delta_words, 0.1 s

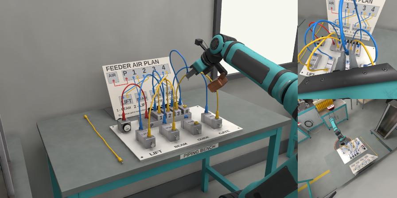R 172 343 1224, -48 65 59, 64 -19 74, 12. Camera 623, -1 35 94, 100 3 0

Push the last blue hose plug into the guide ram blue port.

R left 4 down 79 away 7 tipnear 8 cw 6 tipleft 7 close 11
